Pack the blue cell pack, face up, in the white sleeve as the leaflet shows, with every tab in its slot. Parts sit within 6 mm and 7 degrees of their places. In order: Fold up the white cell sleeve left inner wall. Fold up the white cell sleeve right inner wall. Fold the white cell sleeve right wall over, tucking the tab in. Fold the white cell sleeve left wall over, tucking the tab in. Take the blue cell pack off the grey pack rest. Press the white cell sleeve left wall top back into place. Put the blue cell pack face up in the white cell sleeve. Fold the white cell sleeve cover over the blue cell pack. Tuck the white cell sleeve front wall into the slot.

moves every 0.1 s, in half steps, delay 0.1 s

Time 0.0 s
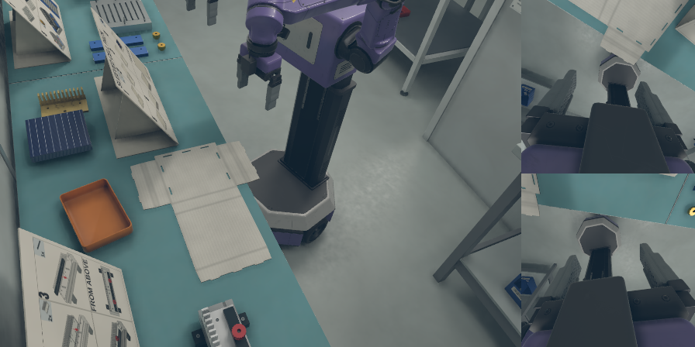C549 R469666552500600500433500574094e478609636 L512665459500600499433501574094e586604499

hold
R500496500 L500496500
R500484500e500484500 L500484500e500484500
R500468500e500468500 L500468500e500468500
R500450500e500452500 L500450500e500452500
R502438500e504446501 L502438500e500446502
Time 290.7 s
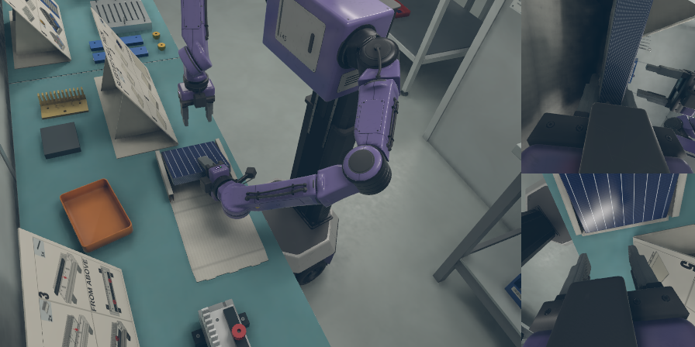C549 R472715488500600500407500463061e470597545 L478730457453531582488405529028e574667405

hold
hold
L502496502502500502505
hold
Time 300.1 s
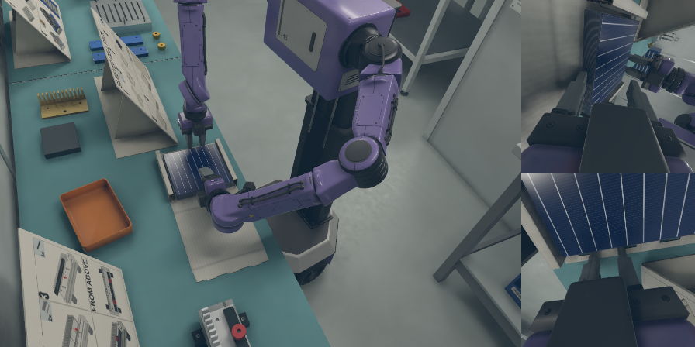C549 R470741486500600499407499463030e468614531 L481731442468547582482412544064e569660404

L491502504
L491502504
L491500504
L491500506
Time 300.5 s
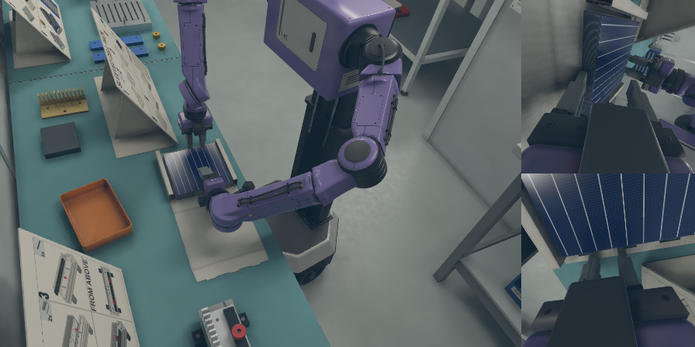C549 R470741486500600499407499463030e468614531 L480731442468548582482412544064e569660404

L490500508
L490500508
hold
L493500505
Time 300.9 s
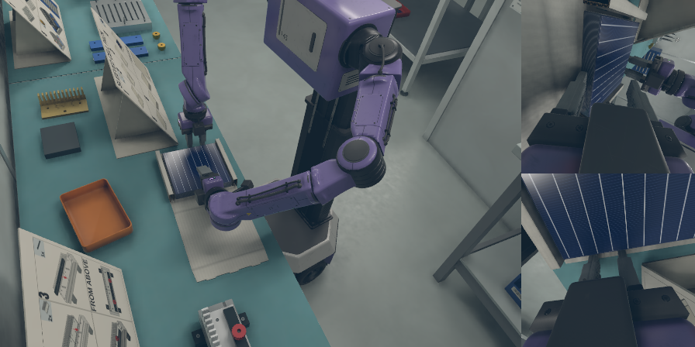C549 R470741486500600499407499463030e468614531 L480731443468548582482412545064e568660404

hold
hold
L497498495500500500500
L500494488498500500500
L506492479494500499500
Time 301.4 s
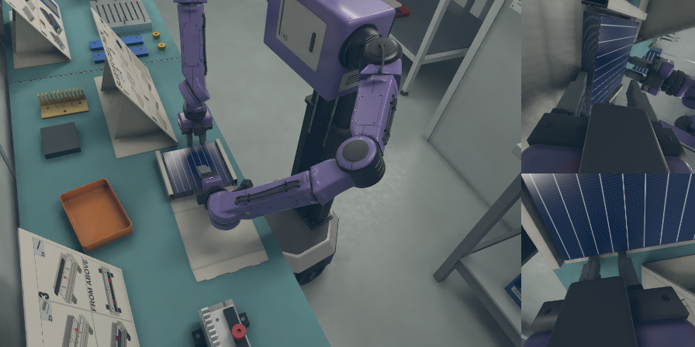C549 R470741486500600499407499463030e468614531 L479730443468548582482412545064e568660404

L509492471492500497500
L510490465492500497500
L511490461491500496500
L514492454487500494500e520480491
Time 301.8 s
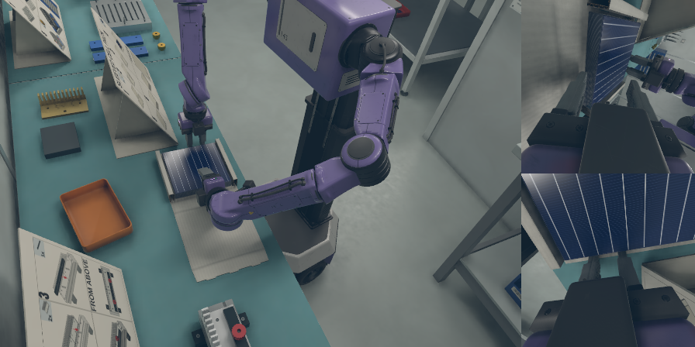C549 R470741486500600499407499463030e468614531 L481728439469552579481415549064e570658403

L517492450481500493500e518480491
L518492446479500490500
L518490444477500490500
L521492441475500489500
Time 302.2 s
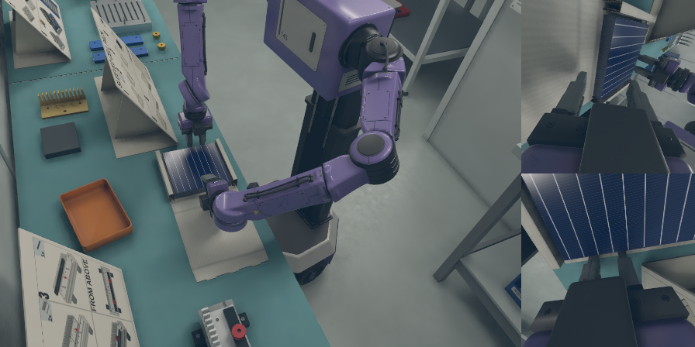C549 R470741486500600499407499463030e468614531 L485726429471563572477422559064e574653402

L520492436474500489500
L522494433474500489500
L523494431474500489500
L523494431474500489500
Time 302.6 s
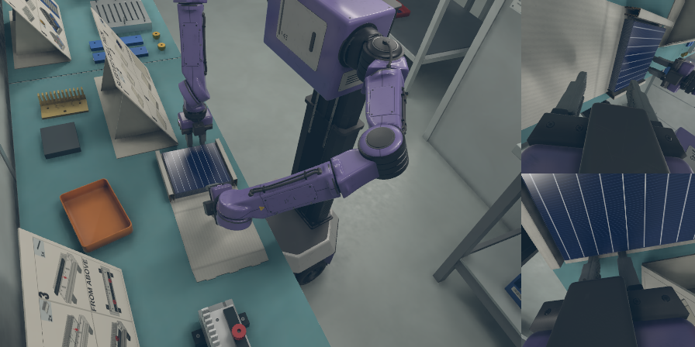C549 R470741486500600499407499463030e468614531 L489725420475574563473433569064e576648401

L521496431472500489500
L521498431472500489500
L520502433472500489500e508484499
L522506433472500489500
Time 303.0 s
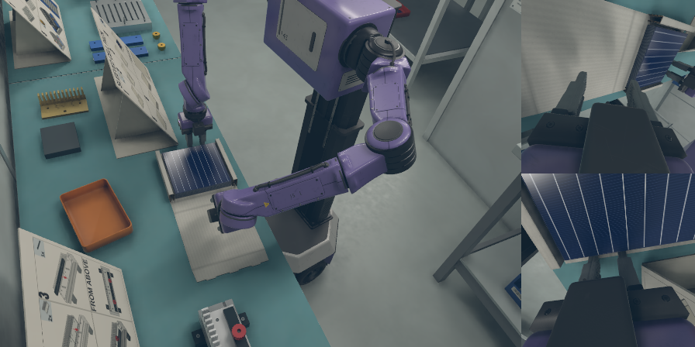C549 R470741486500600499407499463030e468614531 L493724408480585549469447579064e578643400

L522510433472500489500
L522516433472500489500
L522522433472500487500
L522528437474502489500
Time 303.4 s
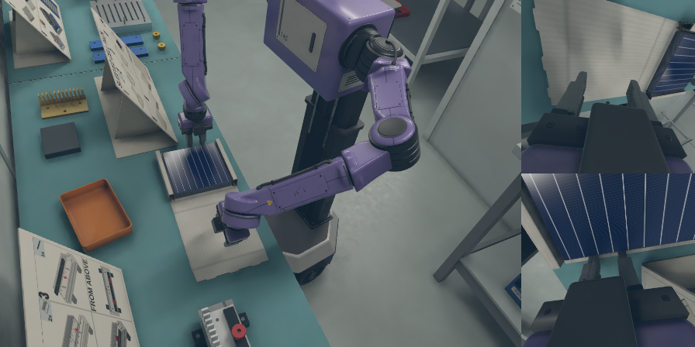C549 R470741486500600499407499463030e468614531 L498725397485593534466463586064e579641400

L519530440474502489500
L515532448475500489500
L512534457477500490500
L508534469479500492500e490508500
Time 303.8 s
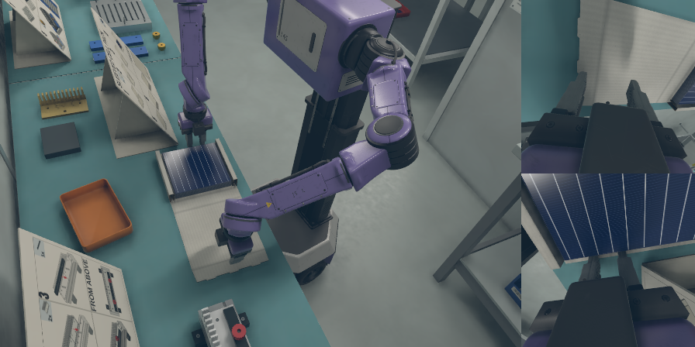C549 R470741486500600499407499463030e468614531 L502730387492598520464478591064e578640400

L504532476481500493500
L501532484483500495500
L500532490487500496500
L499532496491500496500
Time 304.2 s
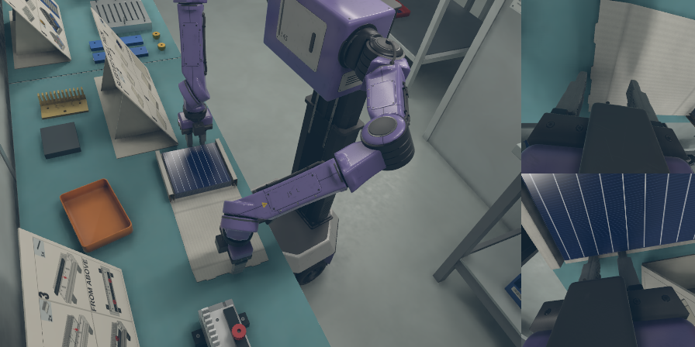C549 R470741486500600499407499463030e468614531 L503736383496600508464491593064e575641400

L499530496
L496520497
L496512497
hold
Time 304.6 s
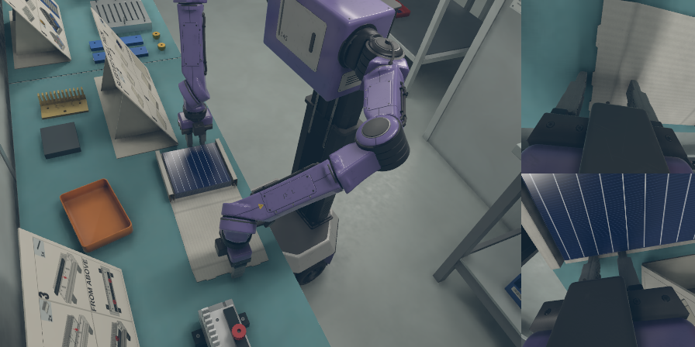C549 R470741486500600499407499463030e468614531 L503739383497600506463493593064e573642401

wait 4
L496504497
L494504497
hold
hold
hold
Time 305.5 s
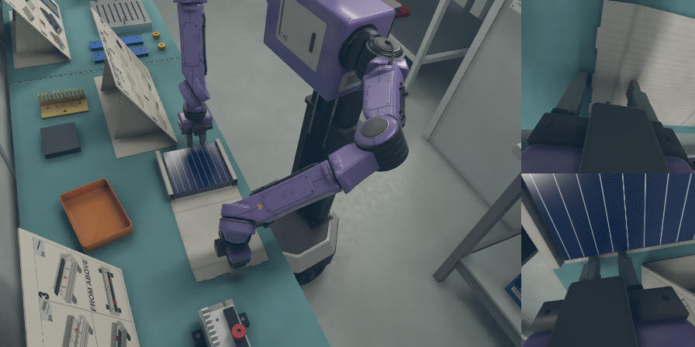C549 R470741486500600499407499463030e468614531 L503740383497600506463493593064e573642401

L498504498
L498506498502500500500
L498508500504500501500
L496508499506500501500
L495506503
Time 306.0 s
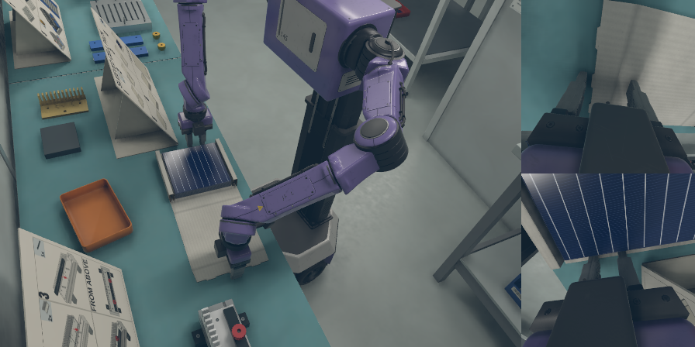C549 R470741486500600499407499463030e468614531 L503740383497600507464492593064e573643401

L495506505
L495506507
L492506509
L492506511
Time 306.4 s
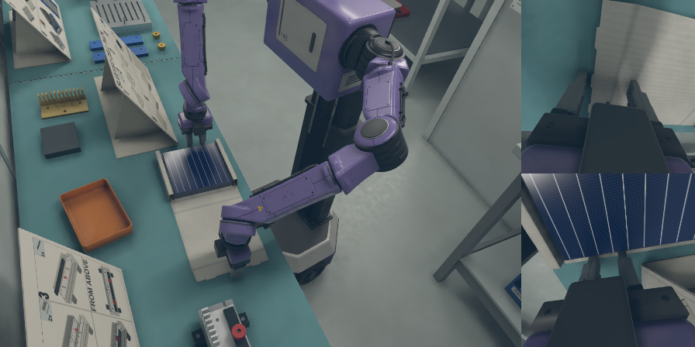C549 R470741486500600499407499463030e468614531 L502740384497600508463492593065e573643401

L492506511
L492504511
hold
hold
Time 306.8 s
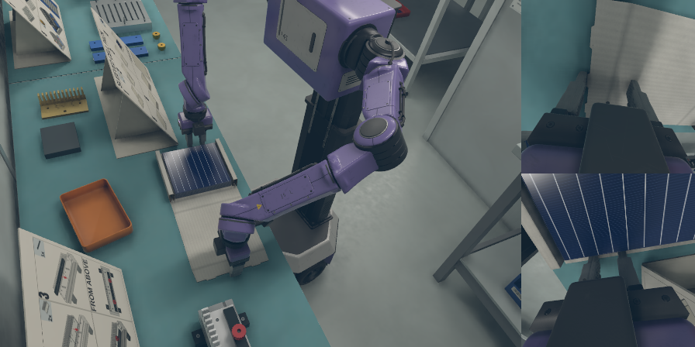C549 R470741486500600499407499463030e468614531 L502740385497600508463492593065e572642401

L495504505
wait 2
L495502505
L495498505
L495494505
L495488505
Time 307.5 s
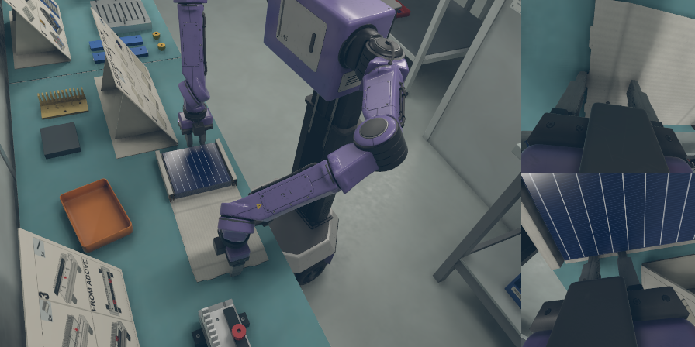C549 R470741486500600499407499463030e468614531 L502740385497600508463491593065e572642401

L495486505
L495484505
L495484507
L495482507
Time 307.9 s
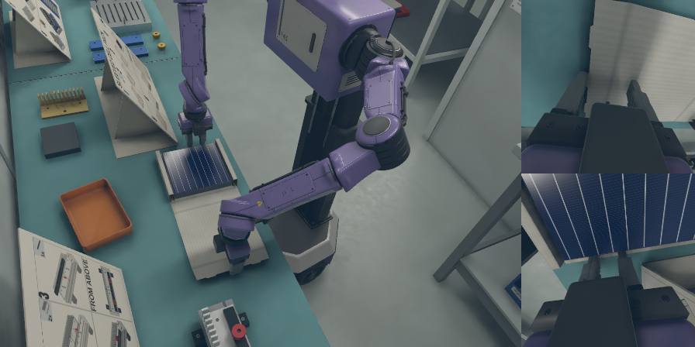C549 R470741486500600499407499463030e468614531 L502737385497600508464491593065e573641401

L493478507
L493476507
L492476509
L492476509e513498498
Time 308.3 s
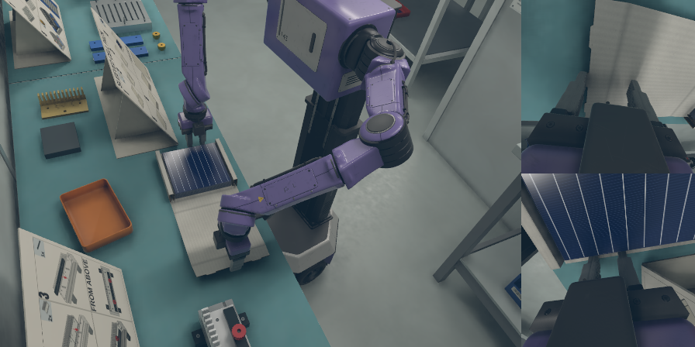C549 R470741486500600499407499463030e468614531 L502732385497600508463491593065e574638401

L492478509e514498499
L492478509e510492500
L495478503e510490500
L498478502e508492499
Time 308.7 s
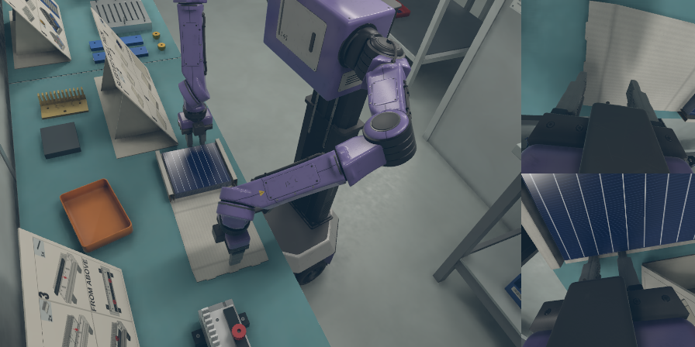C549 R470741486500600499407499463030e468614531 L501728387496600509464491593064e576638400

L498478502e506492499
L496482501
L496490501
hold
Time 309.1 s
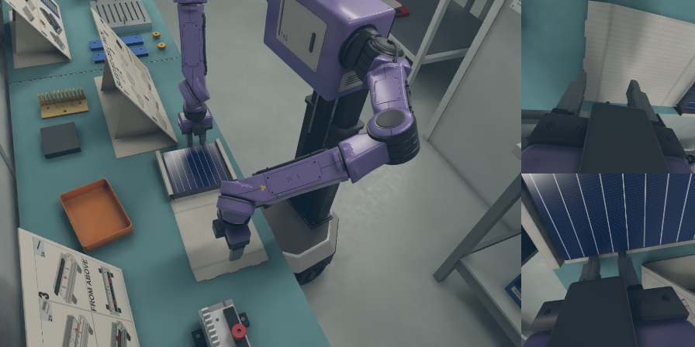C549 R470741486500600499407499463030e468614531 L501725388496600509464491593064e577636400

hold
hold
L504506499500500500503
L513512498500500500506
L521520498
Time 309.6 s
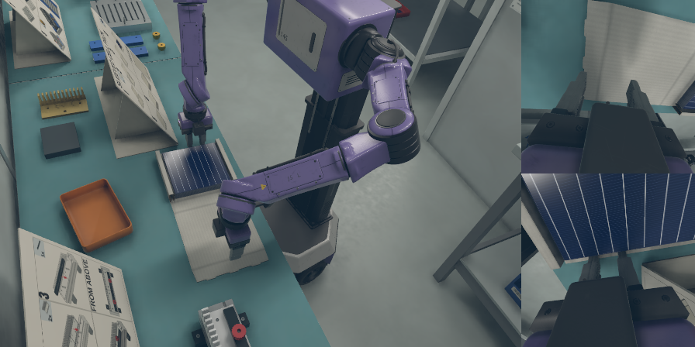C549 R470741486500600499407499463030e468614531 L501725388496600509464491593070e577636400

L525524498498500500504
L527530499
L525534498498500498504
L519538497498500498500
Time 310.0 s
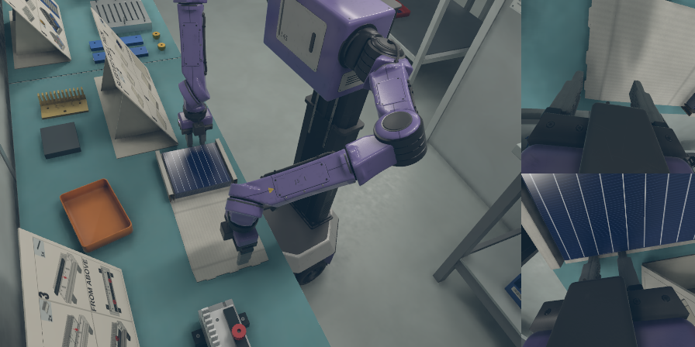C549 R470741486500600499407499463030e468614531 L507729388496600508464492593078e581637400

L511540498
L504540499498500500500
L502538498
L498534498
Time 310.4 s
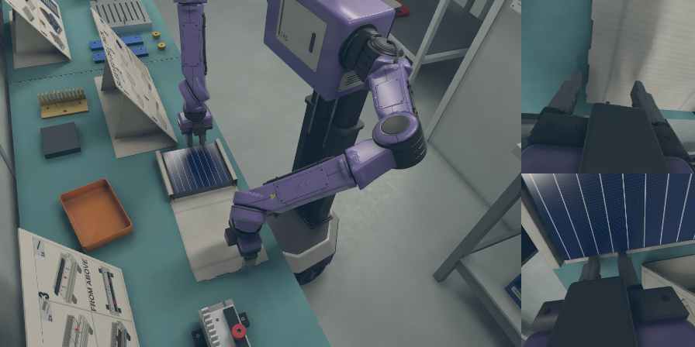C549 R470741486500600499407499463030e468614531 L509736388497600507463493593078e580639400

L498528498500500500503
L498522500
L498516500
L498512502
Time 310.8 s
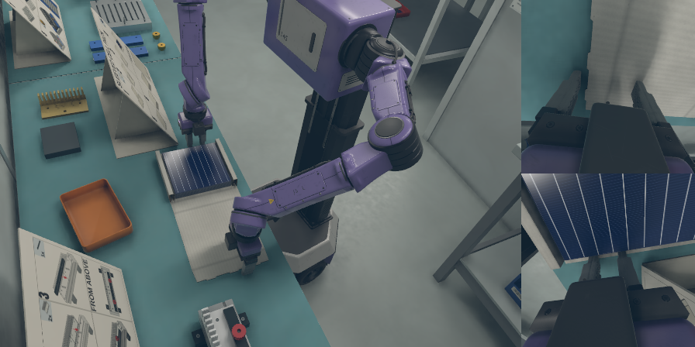C549 R470741486500600499407499463030e468614531 L509739388497600507463493593081e579640400

L496510501
L495508505
L492508509
L492508513
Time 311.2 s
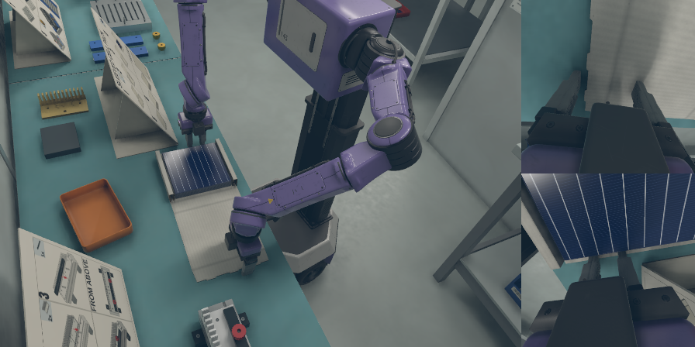C549 R470741486500600499407499463030e468614531 L509740388497600505463494593082e579640400

L491508515502500500497
L491506517
L491506515
L492506511
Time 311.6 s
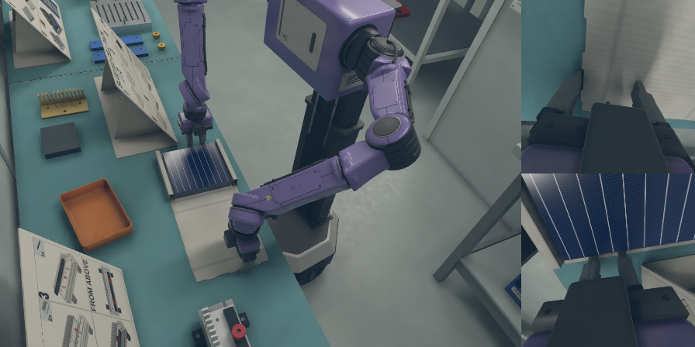C549 R470741486500600499407499463030e468614531 L508740390498600504464495593080e578640400

hold
L495506507
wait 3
L495502505
L495500505
L495496505
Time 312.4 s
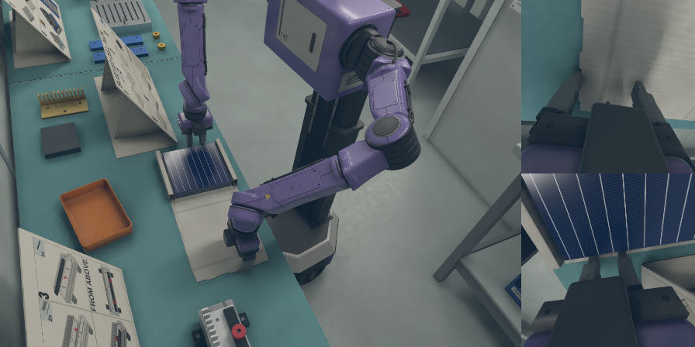C549 R470741486500600499407499463030e468614531 L508740390498600504463495593080e578640400

L495492505
L495488505
L495486505
L495486505
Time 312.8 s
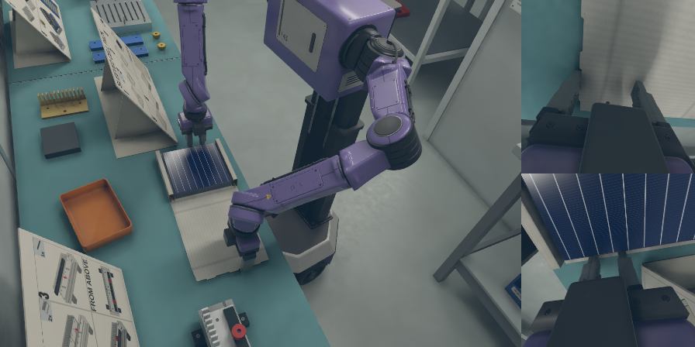C549 R470741486500600499407499463030e468614531 L508739390497600505463494593080e578639400

L495484505
L495484505
L495484505
L495484505
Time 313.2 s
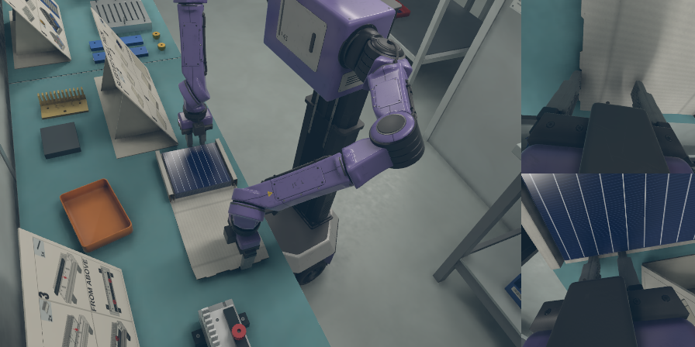C549 R470741486500600499407499463030e468614531 L508736390497600505463494593080e579638400

L495484503
L495484503
L495484503
L495484503
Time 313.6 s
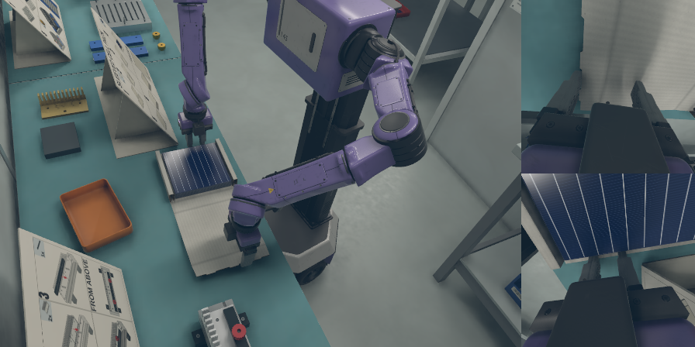C549 R470741486500600499407499463030e468614531 L508733390497600505463494593079e580637400

L495484503
L495484503
L495484503
L495486503
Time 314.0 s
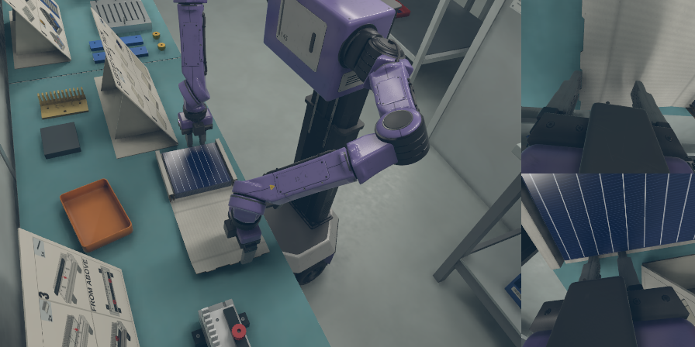C549 R470741486500600499407499463030e468614531 L508730391497600506463494593079e581636400

L496488501
hold
hold
hold
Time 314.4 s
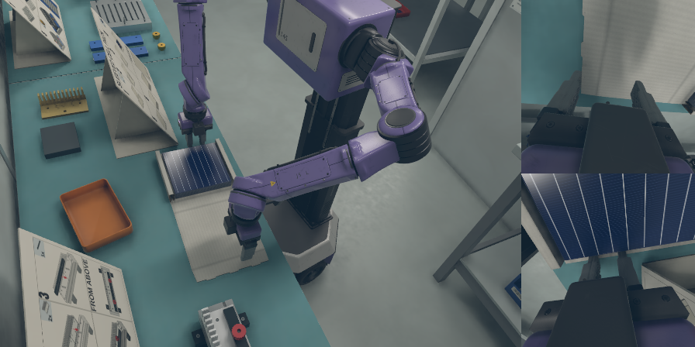C549 R470741486500600499407499463029e468614531 L507728391497600506463493593079e582635400

hold
L497508495
L499514494
L500522490
L500528488
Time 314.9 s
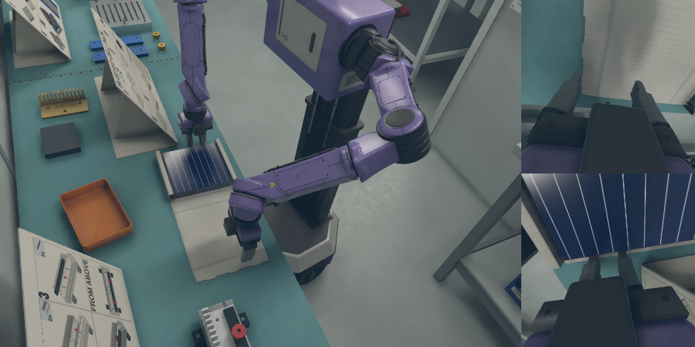C549 R470741486500600499407499463029e468614531 L508729391497600506463493593079e582635400

L501532486
L500534488500500498500
L500534490
L499534492
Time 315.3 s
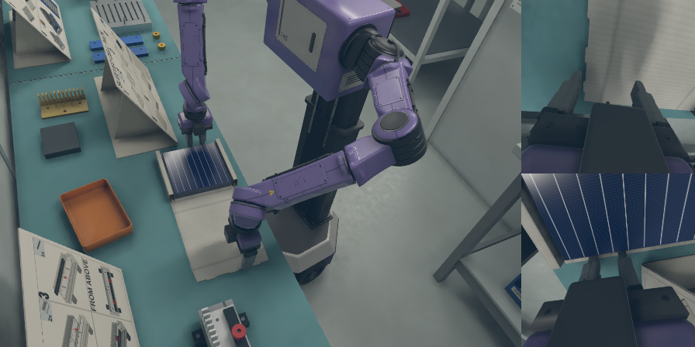C549 R470741486500600499407499463029e468614531 L508735389498600506463493593079e579637400

L499530494
L499526496
L498520498
L498516500
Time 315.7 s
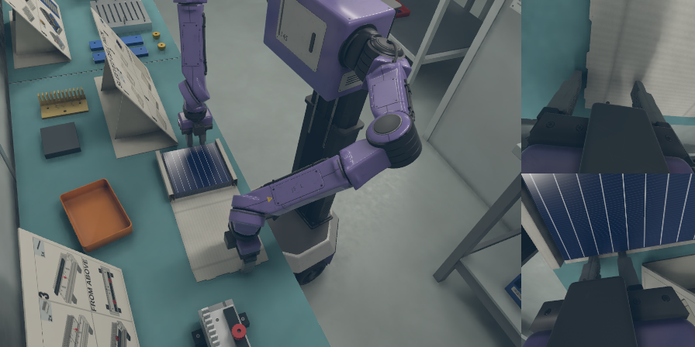C549 R470741486500600499407499463029e468614531 L508739388498600506463493593079e578639400

L496512501
L495510503
L495508505
L494508509
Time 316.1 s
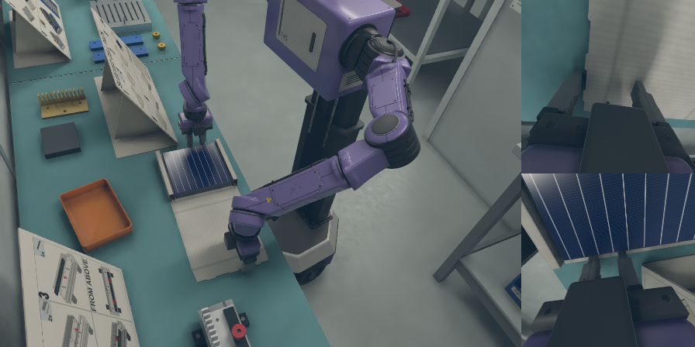C549 R470741486500600499407499463030e468614531 L508740388498600505463494593079e577639400

L494508511
L491508515
L491506515
L491506515
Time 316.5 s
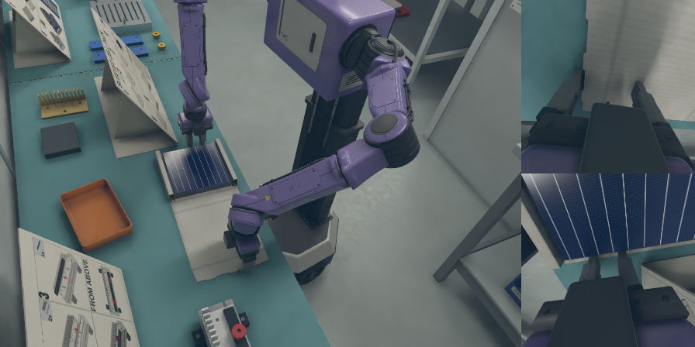C549 R470741486500600499407499463030e468614531 L508740389498600504463495593080e577639400

L494506513504500501500
hold
L494506509
hold
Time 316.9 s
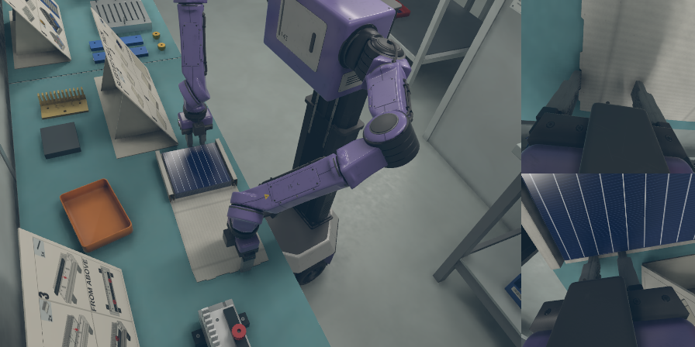C549 R470741486500600499407499463030e468614531 L508740390498600504463496593080e576638400

hold
L496502501504500501484
L499498496e513508498
L495492503
L495488507
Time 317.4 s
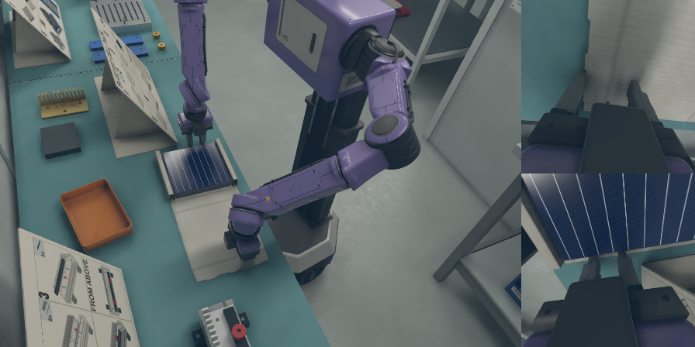C549 R470741486500600499407499463030e468614531 L508740388498600504463496593066e577639400

L494484509
L494484509
L494488509
hold
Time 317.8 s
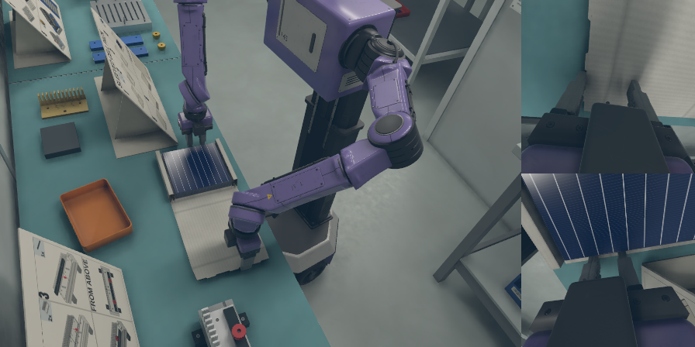C549 R470741486500600499407499463030e468614531 L508737388498600504463495593065e578638400

hold
hold
L495494507513500504500
L495488507523500508500
L495482507533500510500
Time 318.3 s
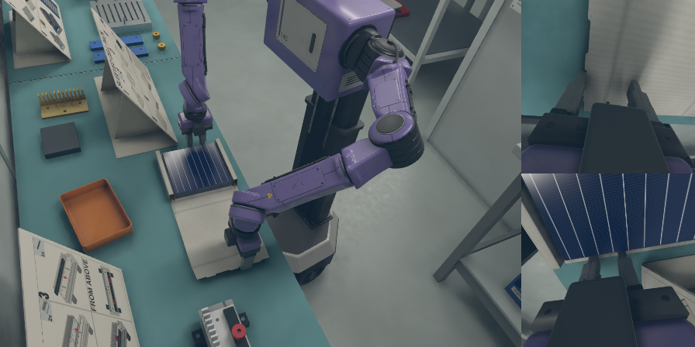C549 R470741486500600499407499463030e468614531 L508737389498600505463494593065e579638400

L495480507536500513500
L495478505540500513500
L495478505540500515500
L495478505542500516500
